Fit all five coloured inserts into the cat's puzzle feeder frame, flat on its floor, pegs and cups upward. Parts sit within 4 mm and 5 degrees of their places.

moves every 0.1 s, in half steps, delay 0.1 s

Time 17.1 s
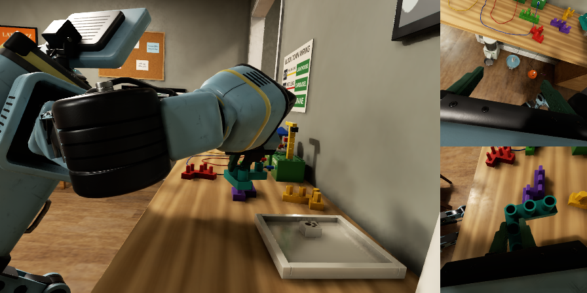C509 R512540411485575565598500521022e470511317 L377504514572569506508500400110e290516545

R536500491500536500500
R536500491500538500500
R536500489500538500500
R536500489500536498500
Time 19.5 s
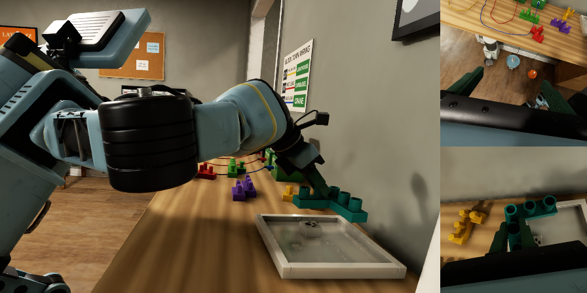C509 R558547395566575512517501401022e480513324 L378504514572569506508500400110e291517546

R502522496500508500500
R498514498
hold
R500500500
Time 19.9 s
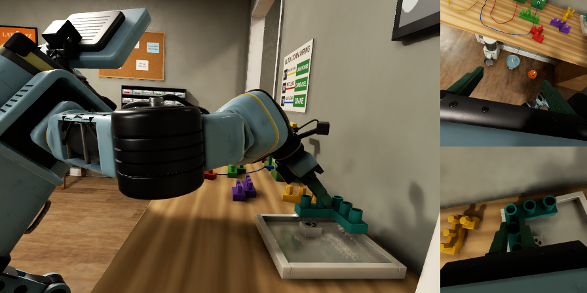C509 R559551394566575506509501400022e481515326 L377504514572569506508500400110e291517546

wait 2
R500502502
R500506502
R500516502
R498522502
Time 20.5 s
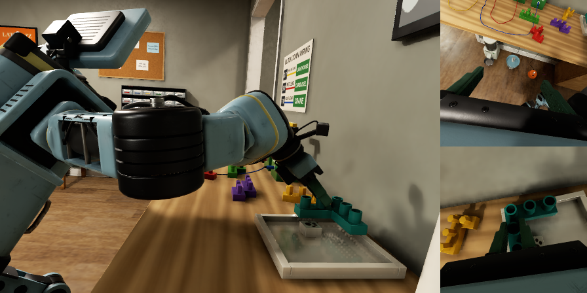C509 R559552395566575506509500400022e481515326 L377504514572569506508500400110e291517546

R500524502
R502522500
R502518502
R502512502
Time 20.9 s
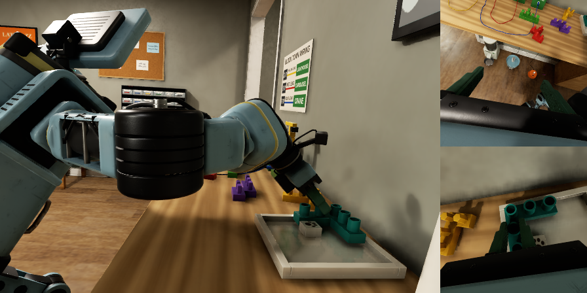C509 R559557395566575506509500400022e481515326 L377504514572569506508500400110e291517546

hold
hold
hold
R500504500500502500515
R500504500500502500512
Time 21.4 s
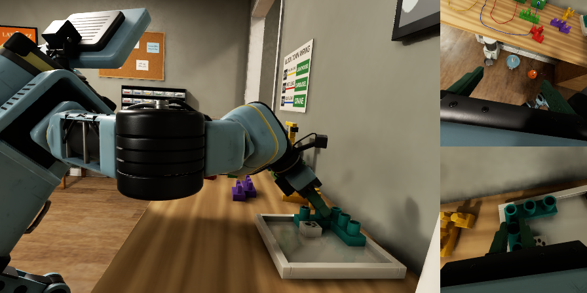C509 R559558395567574506509500400022e482516326 L377504514572569506508500400110e291517546

hold
hold
hold
hold
R500482500
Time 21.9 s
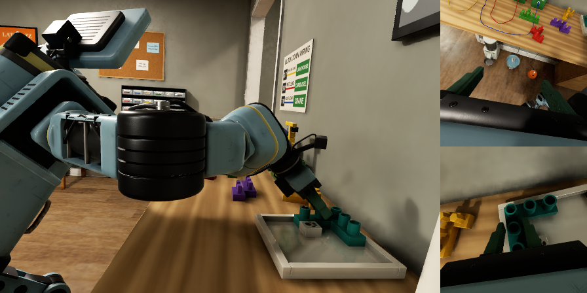C509 R559558395567574506508500400034e482516326 L377504514572569506508500400110e291517546

R498462500
R492450508
R481448519500500500518
R462456541500502500500
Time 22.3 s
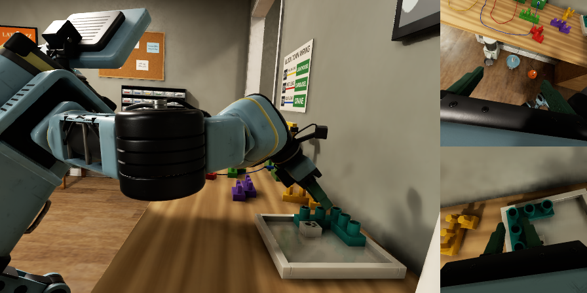C509 R558552395567574506508500400034e482516326 L377504514572569506508500400110e291517546

R444468562500504500533
R437480572
R435488574500504498506e542540558
R433494572
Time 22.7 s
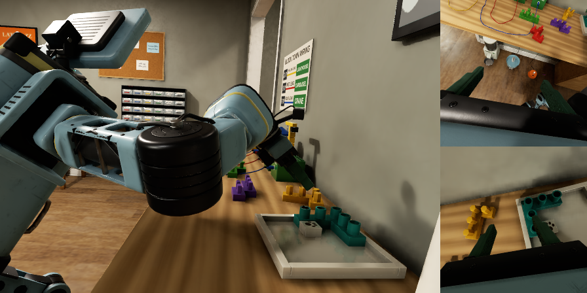C509 R546544409567574505506500400072e490524336 L377505514572569506508500400110e291517546

R431496573500504498500
R433502572500504500500
R435506572500504500500e535520581
R437510566e529498575
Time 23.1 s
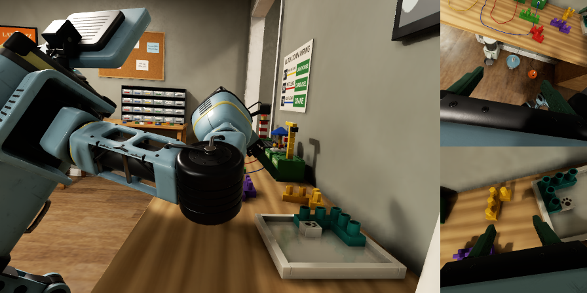C509 R533543423568573503504501400072e496531349 L377505514572569506508500400110e290516545

R442512562500502500500e525482569
R450522554498502500500e522478557
R460532545500502500500e514480545
R473538529500502500500e507488530
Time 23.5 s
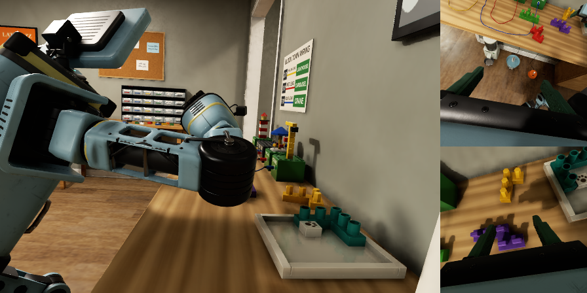C509 R520546436568573501502500400072e502528364 L377504514572569506508500400110e291517546

R485534515e504492512
R494522506e502494500
hold
hold
